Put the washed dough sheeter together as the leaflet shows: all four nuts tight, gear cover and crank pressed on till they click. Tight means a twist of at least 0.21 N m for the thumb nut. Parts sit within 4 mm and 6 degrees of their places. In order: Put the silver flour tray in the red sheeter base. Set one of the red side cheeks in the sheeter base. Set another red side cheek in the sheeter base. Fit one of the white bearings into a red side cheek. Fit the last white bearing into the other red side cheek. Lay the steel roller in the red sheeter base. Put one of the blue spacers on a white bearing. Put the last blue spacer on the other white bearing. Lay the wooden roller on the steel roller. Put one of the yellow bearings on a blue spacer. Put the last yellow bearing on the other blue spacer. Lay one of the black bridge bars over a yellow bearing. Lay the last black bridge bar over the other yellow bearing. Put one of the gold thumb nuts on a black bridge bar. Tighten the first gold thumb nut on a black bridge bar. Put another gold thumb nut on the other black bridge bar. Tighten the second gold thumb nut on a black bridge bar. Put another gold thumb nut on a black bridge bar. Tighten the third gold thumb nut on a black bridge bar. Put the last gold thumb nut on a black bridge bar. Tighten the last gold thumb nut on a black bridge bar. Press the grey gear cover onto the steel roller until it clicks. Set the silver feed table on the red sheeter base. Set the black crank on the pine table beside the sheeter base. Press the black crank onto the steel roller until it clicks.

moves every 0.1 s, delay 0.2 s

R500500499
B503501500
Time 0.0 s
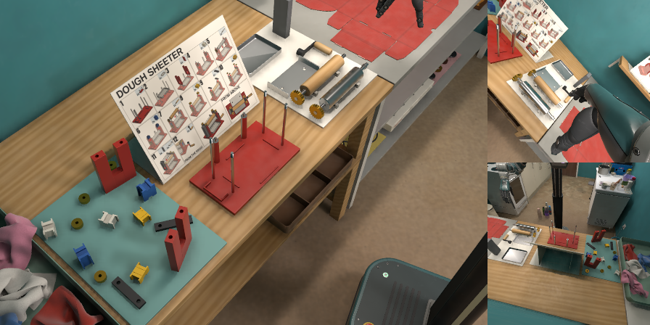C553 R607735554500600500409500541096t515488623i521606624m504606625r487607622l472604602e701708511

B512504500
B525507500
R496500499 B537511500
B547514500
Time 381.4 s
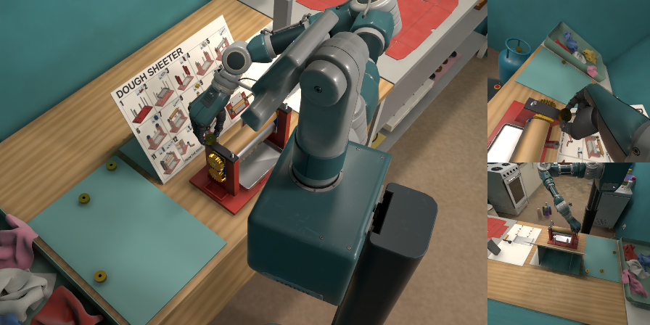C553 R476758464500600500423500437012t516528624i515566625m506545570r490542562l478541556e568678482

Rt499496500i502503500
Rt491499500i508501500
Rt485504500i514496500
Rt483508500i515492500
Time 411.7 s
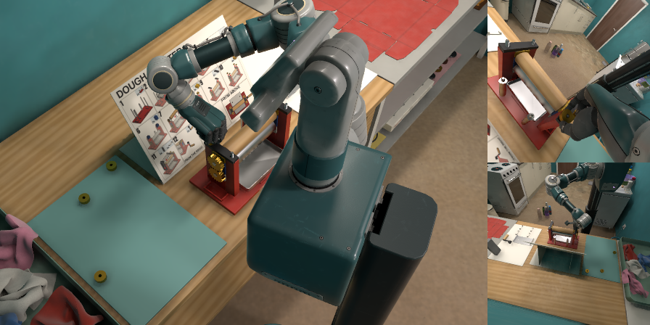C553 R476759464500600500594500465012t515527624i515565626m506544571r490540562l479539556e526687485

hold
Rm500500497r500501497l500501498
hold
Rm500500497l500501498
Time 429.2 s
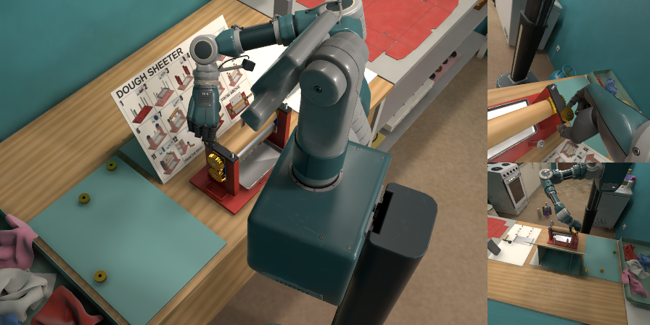C553 R477759465499600499494499400023t514521624i515573625m506544574r490540566l479539560e551686485

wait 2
Rt500503500i500501500
hold
Rt500503500
hold
Rt500503500i500501500
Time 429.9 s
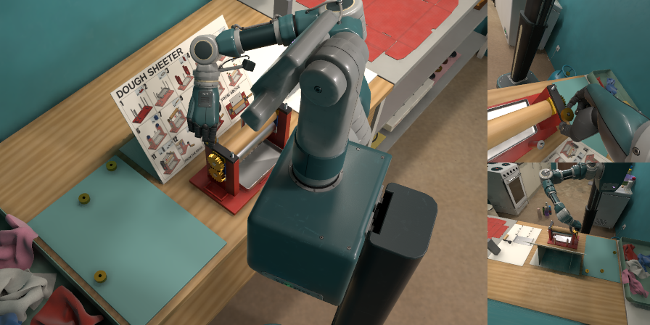C553 R477759465500600499494499400017t515525624i515572625m506544574r490540566l479539560e552686485

hold
Rt500502500
Rt500502500
Rt500502500i500501500
Rt500503500
Rt500499500i500499500
Rt500504499i500494499m500500499r500500499l500500499
Rt501508497i501489498m500500497r500500497l500500497
Rt501511497i501489498l501500497
Rm500500497r500500497
Ri501490498m500500497r500500497l501501498
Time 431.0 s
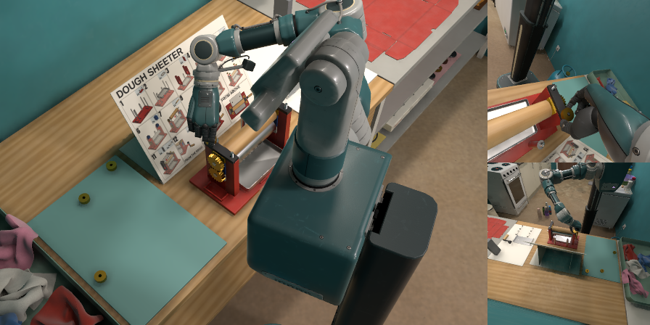C553 R477759465500600499494499400011t515531624i516571625m506544573r490540565l478539559e552686485

Rt501511497m500500497l500500498
Ri501490498m500500497r500500497l500500498
Rm500500497l500500498
Rm500500497r500501497l500501498
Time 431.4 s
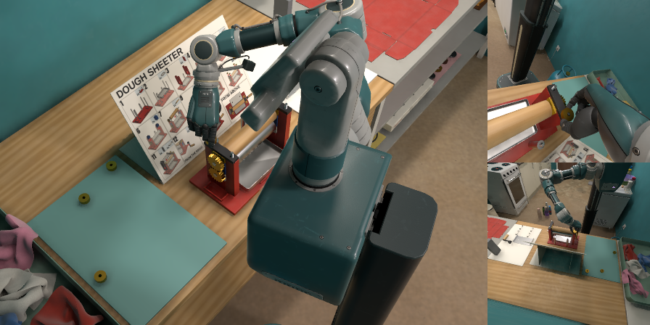C553 R477759465500600499494499400011t515531624i516570625m506544569r490540561l479540555e552686485

hold
Rm500500497r500501498l500501498
hold
hold
Rm500501499r499501499l500501499
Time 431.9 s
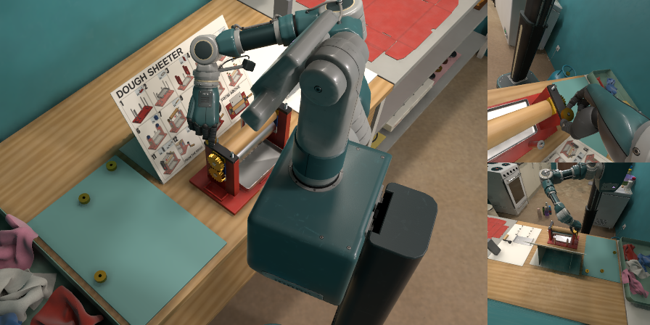C553 R477759465500600499494499400010t515531624i516570625m506544565r490541558l479541552e552686485

hold
hold
Rr500502499
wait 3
R501499499500504500500
R501499499500515500500
R501499498500527500500
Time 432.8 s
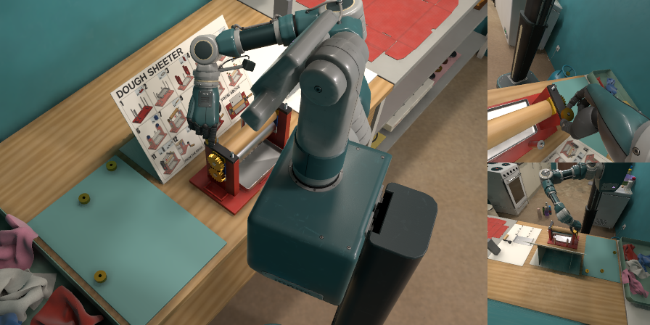C553 R477759465500600499494499400011t515531624i516570625m506545562r490543556l478542551e552686485

R500499498501532500500
R500499499501533501500
R499499499501532501500
R499499500500531501500
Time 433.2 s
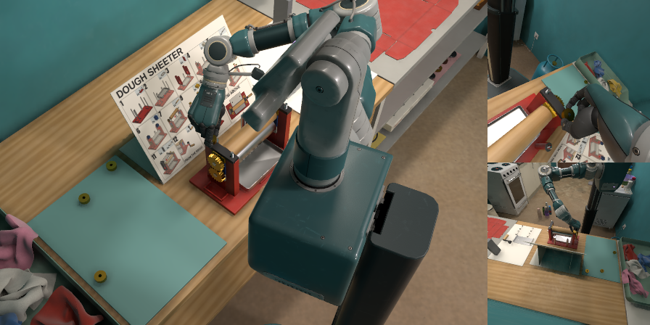C553 R478758464500600500460500408009t514533623i517569625m506545562r490543556l478542551e559684484

R499499500500524501500
R499499500500517501500t505509498i499491498
R498499500501513501500
R498499501501512501500t502506498
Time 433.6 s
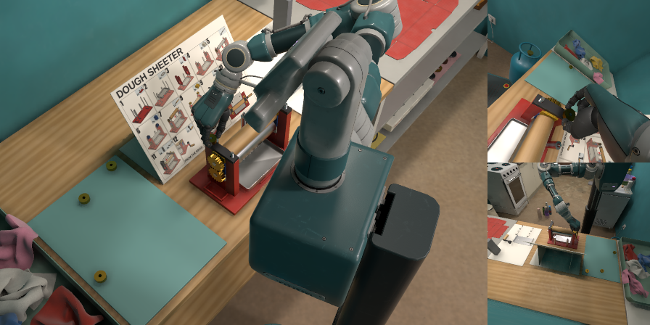C553 R479758463500600499430499429007t514534623i518568625m506545562r490543556l478542551e567679482

R499499500501512501500t500505498
R499499500501512500500
R499499500501512500500t499507498i500491498
R499499500501512500500
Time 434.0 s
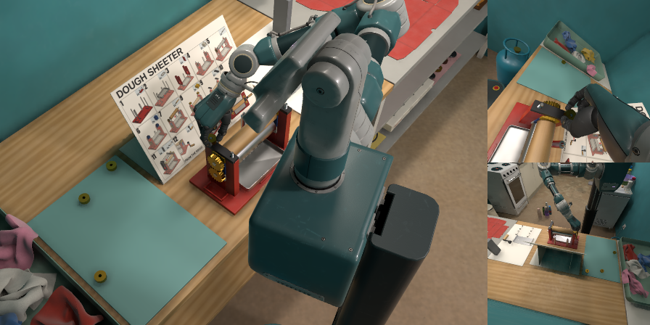C553 R479758462499600500419499441003t517537622i517566625m506545562r490543556l478542551e570677481

R499499500501511501500
R499499501500508501500t500507498
Ri500492498
hold
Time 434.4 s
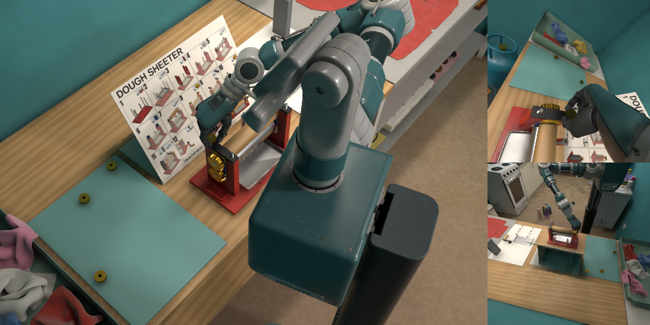C553 R479758461499600500411499454002t516538622i517565625m506545562r490543556l478542551e573675480

Rt501507498i500491498
hold
R500500499500500500500t500506499i500492498m500500501r500500501
Rt499497500i499498499m500499504r500498504l500499501
Rt498486502i498506500m500498508r500496505l501498506
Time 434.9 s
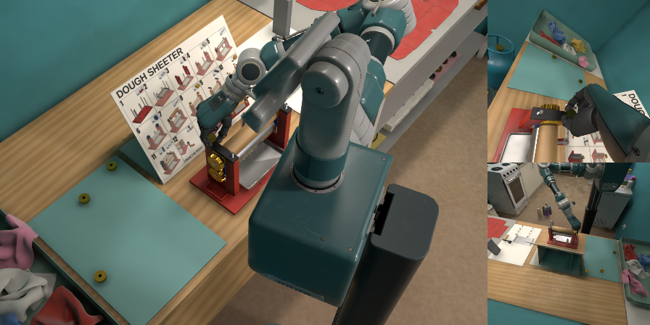C553 R479758461499600499411499455000t517540622i517564625m506545562r490543556l478542551e573675480

Rt498480502i498510501m500500506r500498508l501498505
Ri498509501m500500506r500499506
Ri498508501m500500502l500500502
Rm500500502r500500502l500500502
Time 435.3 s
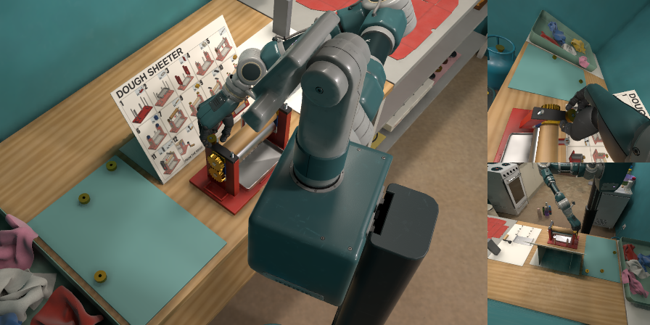C553 R480758461499600499411499455016t515526624i516570625m506544570r490540563l479540556e573675480

Ri500500499m500500502
Ri500498500l500500502
Rm500500502
hold
Rl500499501
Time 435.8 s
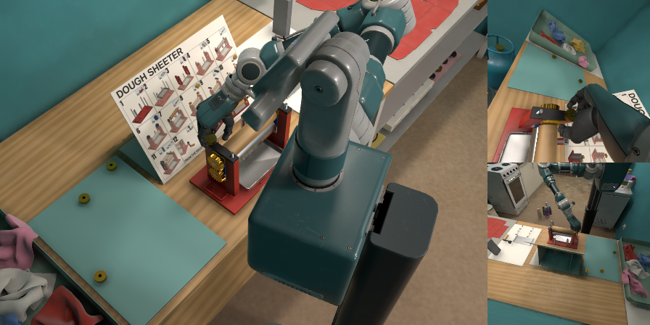C553 R480759461499600499411499455023t515520624i515573625m506543574r490540566l478540559e573675480

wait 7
R499500498
hold
hold
hold
R500499499500496500500
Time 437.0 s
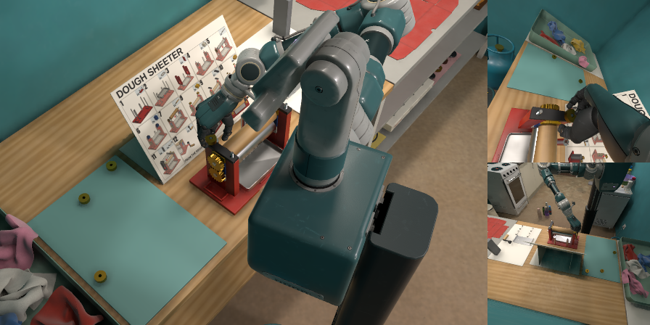C553 R479759461499600499411499455023t515520624i515573626m506543574r490540566l478539560e573675480

R499499500500485500500
R498500502500475500500
R497500503500470500500
R496499502500469500500
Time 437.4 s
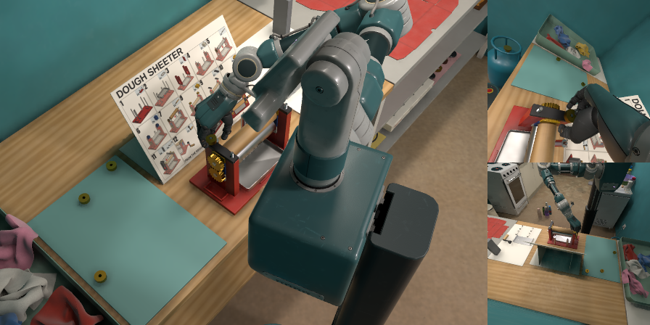C553 R479759462499600499417499444023t515520624i515573626m506543574r490540566l478539560e572676480

R496499500500469500500
R497499500500470500500
R498500500501469500500
R499499500501468500500
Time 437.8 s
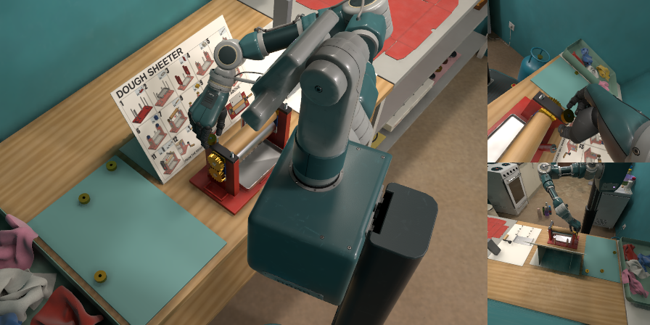C553 R478759463500600499448499415023t515520624i515573626m506543574r490540566l478539560e564681483

R499500499500468500500
R499499500500468500500
R500500500500467499500
R501500500501467499500
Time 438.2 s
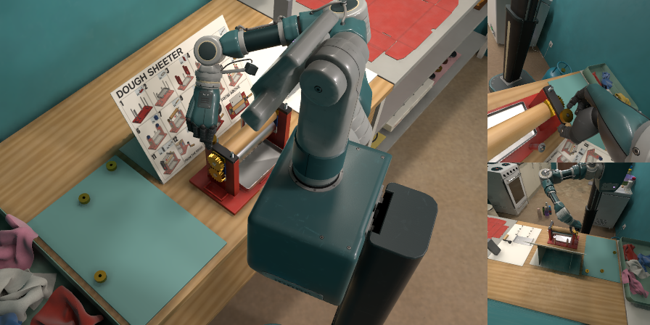C553 R477759464500600499484499401023t515520624i515573626m506543574r490540566l478539560e554687485

R501500499501467500500
R501499499501467500500
R501499499500467499500
R500499500500467499500
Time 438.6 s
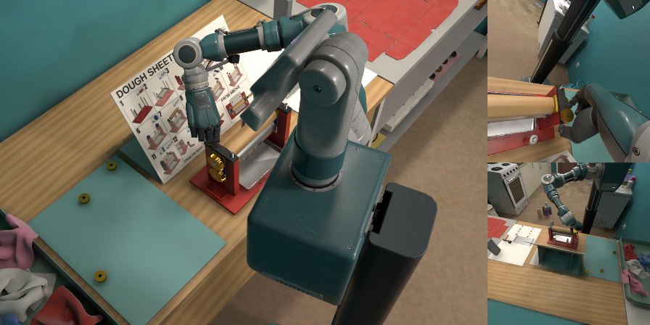C553 R477759465500600499535499406023t515520624i515573626m506543574r490540566l478539560e543692486

R500500499500467500500
R501500499501467500500
R501499499501475500500
R501499499501487500500
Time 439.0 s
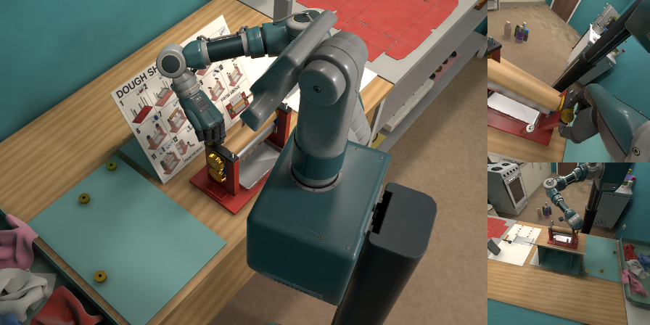C553 R477759465500600499573499432023t515520624i515573626m506543574r490540566l478539560e534695485

hold
hold
hold
hold
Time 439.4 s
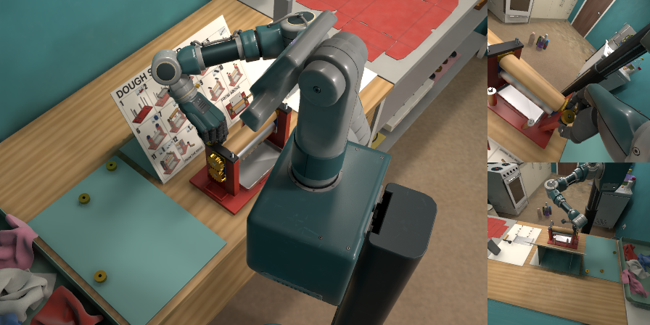C553 R477759465501600500584499446023t515520624i515573626m506543574r490540566l478539560e531695485

hold
R501499498t500503500i500495500
Rt500505500i500494500
Ri500494500
Rt500504500i500494500
Rt500504500i500493500
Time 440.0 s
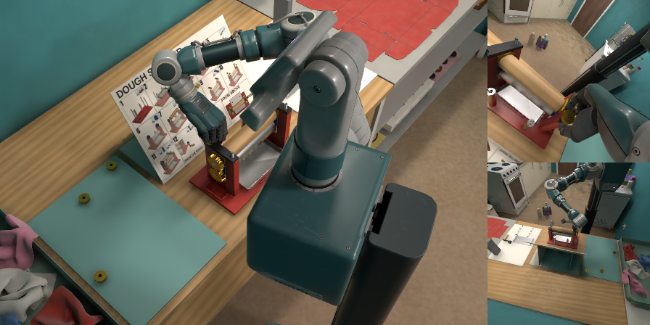C553 R477759465501600500584499445017t515524624i515568626m506543574r490540566l478539560e531695485

Ri500498499
Rt500501500i501495499
Rt501506499i502490498m500500499r500500499l501500499
Rt501510497i502485496m500500497r500500497l501500497
Rt501512497i502484495
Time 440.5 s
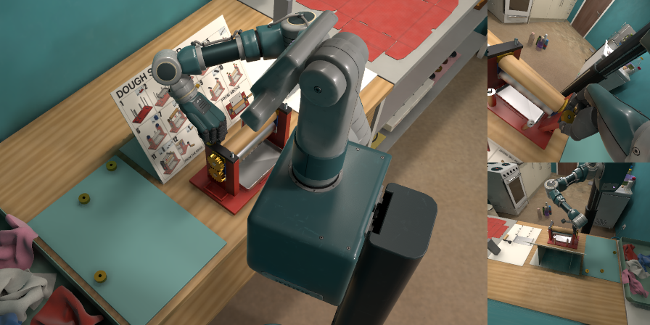C553 R477759465501600500584499445014t515526624i515566626m506544574r490540566l478539560e531695485

Rm500500497r500500497l501500497
Rm500500497r500500497l501501497
Rm500500497
R500499498m500500497r500500497l500500498
Rm500500497l500500498
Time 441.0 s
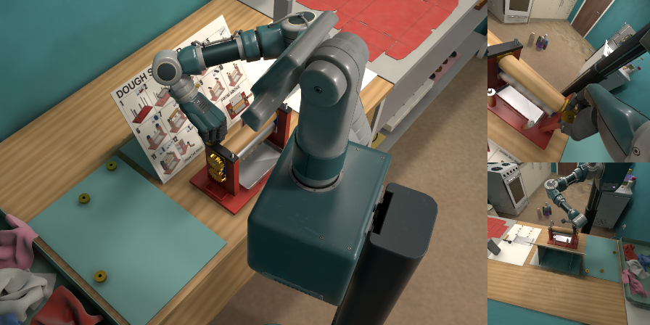C553 R477759465501600500584499445012t515527624i515564626m507544570r490540562l479539556e531695485

Rm500500497r500501497l500500498
hold
Rm500500497l500501498
hold
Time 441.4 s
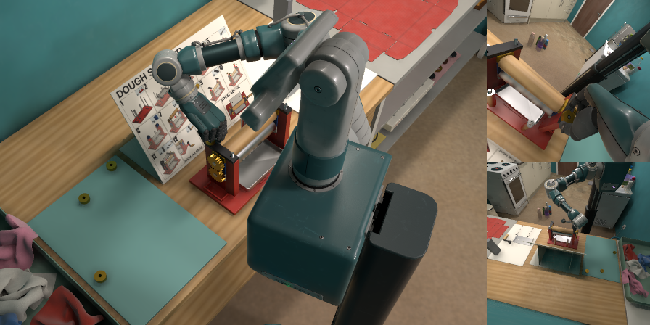C553 R477759465501600500584499445012t515527624i515564626m507544566r490540558l479540553e531695485

Rm500501498r500501499l500501499
hold
hold
Rr499501499l500501500
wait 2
R501500498500504500500
R501500498500517500500
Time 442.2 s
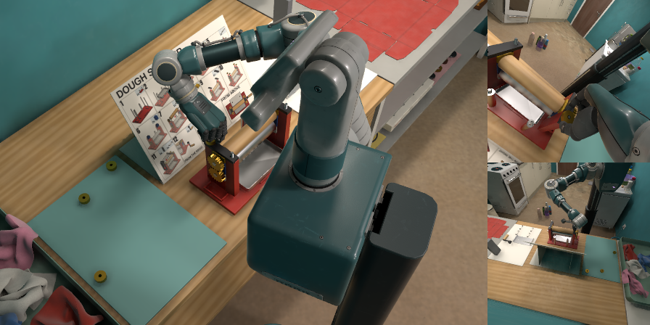C553 R477759465501600500584499445013t515527624i515564626m507545563r490542556l478542551e531695485

R501500498500531500500
R501499499500539500500
R500499498500541500500
R499499498500540501500
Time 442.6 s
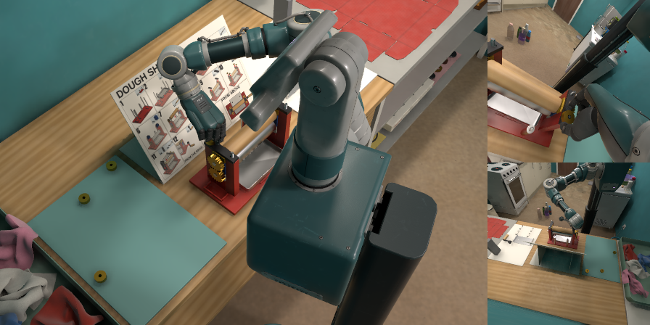C553 R477759465501600500570499429013t513526624i515564626m507545563r490542556l478542551e534695485

R499498498500540501500
R499498498500538501500
R497498497500536501500t502507498r500501500
R499500499500500500500t501504499i501491497
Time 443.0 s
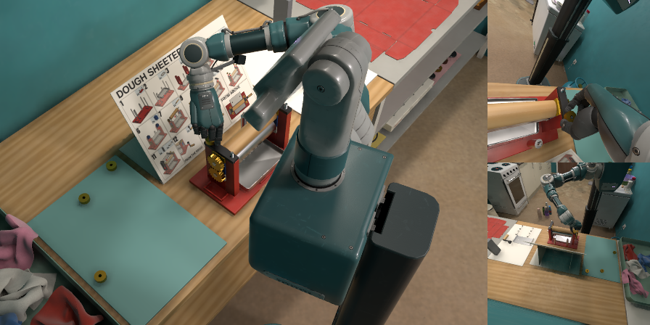C553 R480759465502600499515499401005t516533623i516560625m507545563r490542556l478542551e546692485

hold
Rt500505499i501491498
Rt498505499
Rt497504499
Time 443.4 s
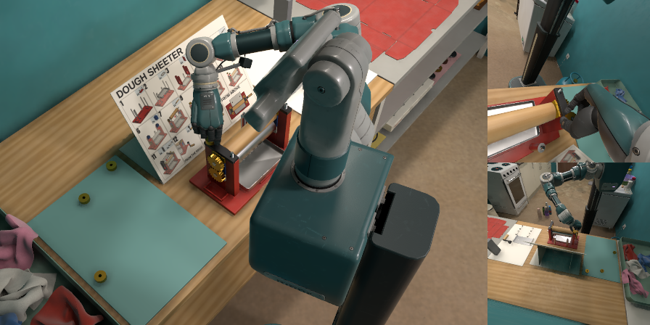C553 R480759464503600499509499400001t518535623i517557624m507545563r490543556l478542551e549691485

R500500499500500500500
Rt499502499i500496498
Rt501500500i500501500
Rt501499500i500502500
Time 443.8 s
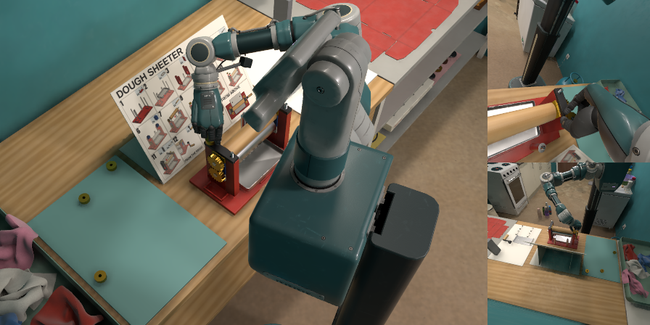C553 R480759464503600499509498400000t517536623i517556625m507545563r490543556l478542551e550691485

Rt500498500i500502500
Rt500497500i500502500
Rt500496500i500503500
Rt499489501i499513501m500501503r500500503l500500502
Rt498490501i498516500m500500506r500498506l501498505
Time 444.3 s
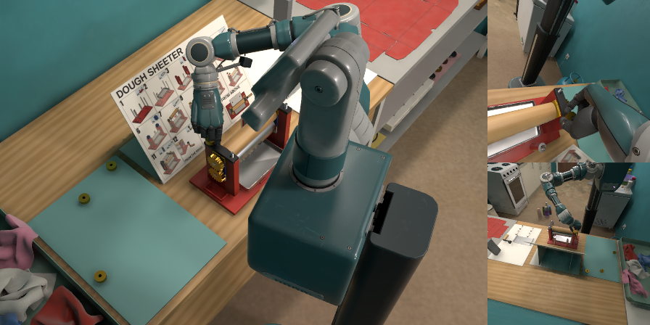C553 R480759464503600499509498400003t518533623i517559624m507545563r490543556l478542551e550691485

Rt498492501i499511500r500499503l500499503
Rt498496501i499503500m499500505r500498504l501498505
Rm499499505r500499505
hold
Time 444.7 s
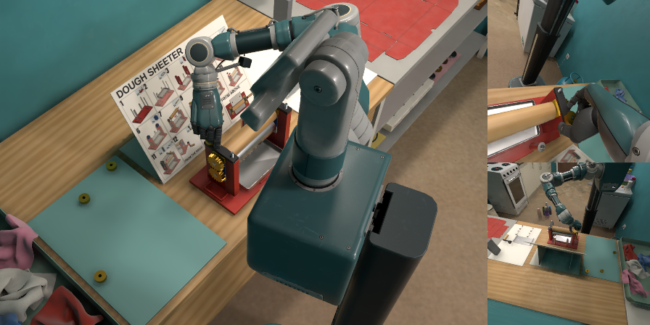C553 R480759464502600499509499400021t517523624i515574625m507545568r490541561l478540555e550691485

Ri500499500m500499503r500500502l500500502
Rr500500501
hold
hold
hold
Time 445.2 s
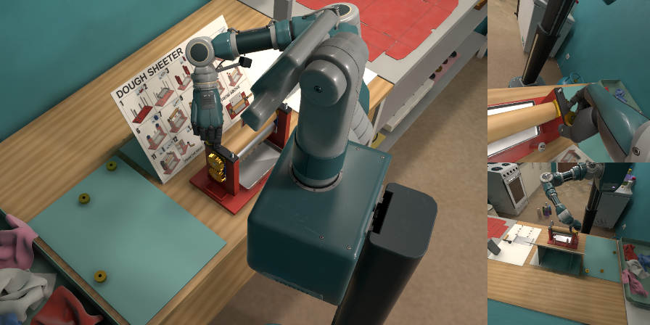C553 R480759464502600499509499400023t515521625i515573625m506543574r490540566l479539560e550691485

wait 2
R500499498500497500500
R499499497500486500500
R498499496500474500500
R497500495500468500500
R498500496501467500500
R499499496501466500500
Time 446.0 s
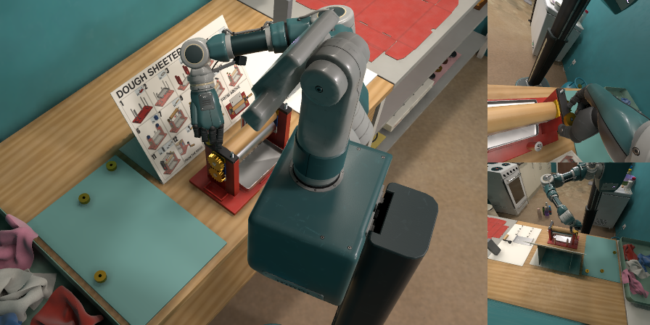C553 R480759464502600499521498402023t515521625i515573625m506543574r490540566l479539560e546693485

R500499496500469500500
R500499495500481499500
hold
R501499499500502500500t496502499
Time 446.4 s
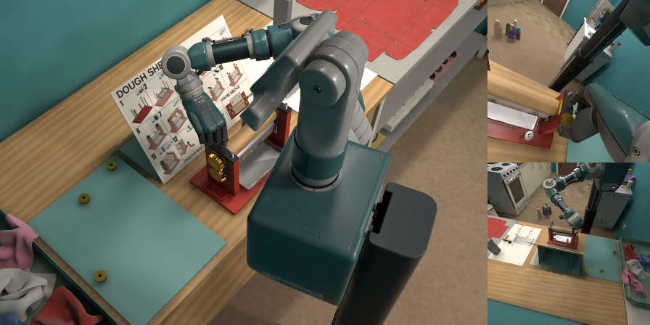C553 R479759463502600500563499422023t517520625i515573625m506543574r490540566l479539560e536697484

R501500499t495503499
Rt494503499
hold
Rt495503499
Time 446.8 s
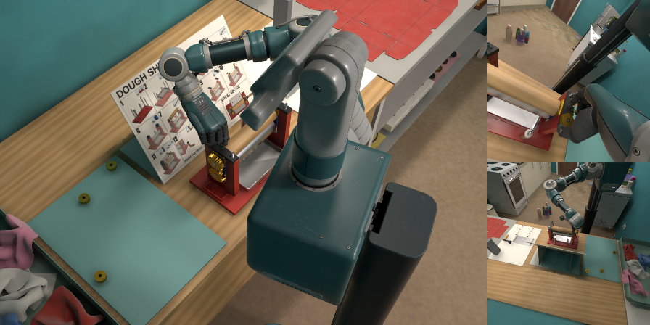C553 R479759463503600500569499428024t517519625i515573625m506543574r490540566l479539560e535697484

R500499497t495498499i500504500
R500499497500502501500t495492500i500509500
R500499497500503501500t496491500
R501499499500504500500t499493500
R501499499500505500500t503497500
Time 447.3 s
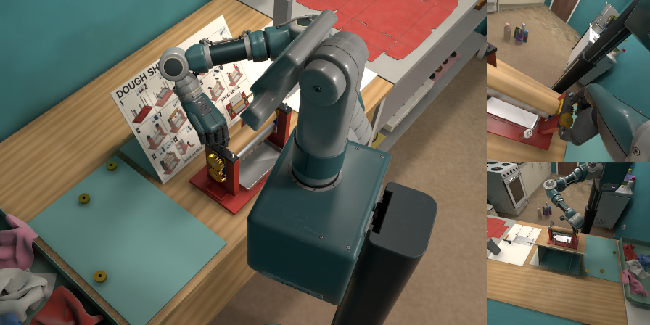C553 R478759463502600500568499427029t513516624i515578625m506543574r490540566l479539560e536697484

R500500499500505500500t503500500
R500500498500505500500t503501500
R500500498500504500500
R501499499500504500500
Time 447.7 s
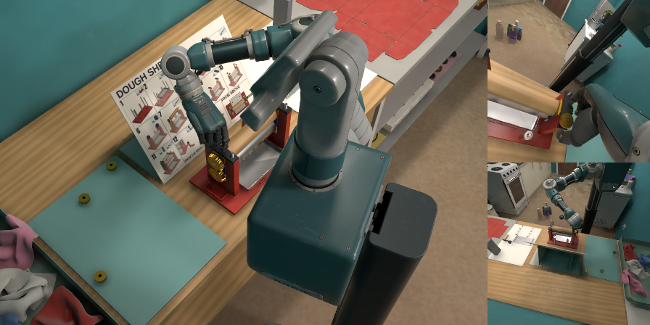C553 R479759463502600500563499423038t514510624i515582625m506544574r490540566l479539560e537697484

R501499499500504500500
hold
hold
hold
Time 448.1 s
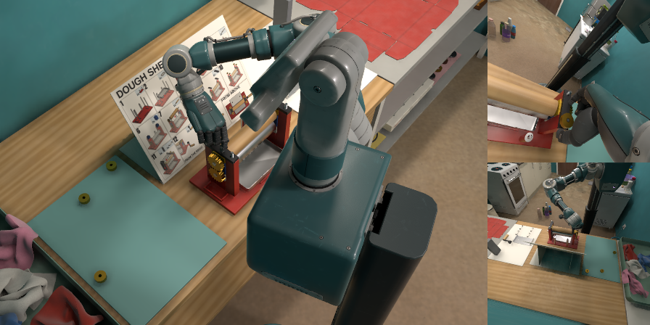C553 R479759463502600500559498419037t515511624i515582625m506544574r490540566l479539560e538697485

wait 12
R500499498500497500500
R500499498500491500500
R500500498500486500500
R500500498500487500500
R499499498
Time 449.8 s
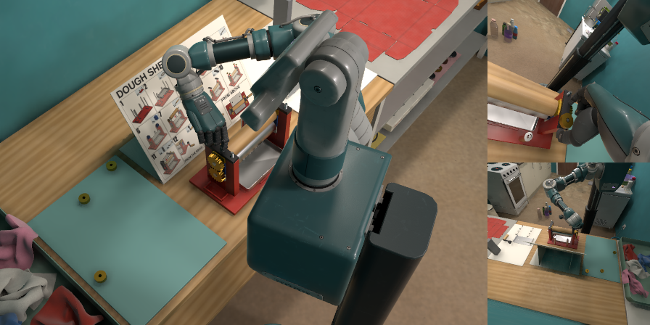C553 R479759463502600500561498421037t515511624i515582625m506544574r490540566l479539560e537697484

R500499498501498500500
R500499498
hold
hold
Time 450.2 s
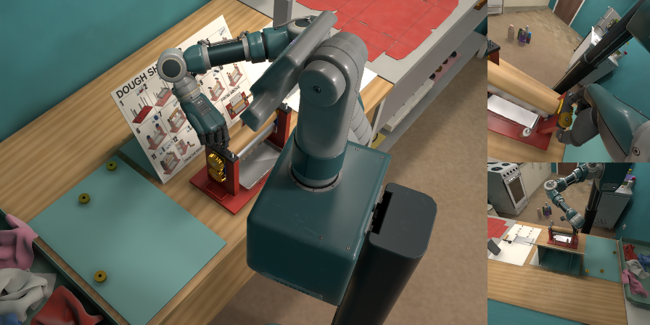C553 R478759463502600500571498430037t515511624i515582625m506544574r490540566l479539560e535698484

R500500498
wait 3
Rt500505500i500495500
hold
Rt500505500i500495500
